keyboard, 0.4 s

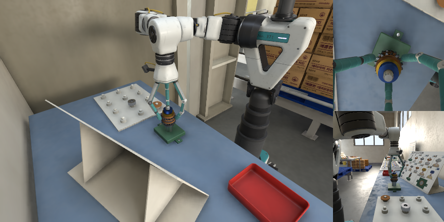R -16 395 552, 0 100 0, 86 0 50, 57, tips 0 -35 200, 30 17 200, -30 18 199. Base. Camera 490, -3 57 82, 100 6 0

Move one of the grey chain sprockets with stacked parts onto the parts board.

> r1 x22 thumb 0 22 -5 index -25 -15 -8 middle 25 -15 -8
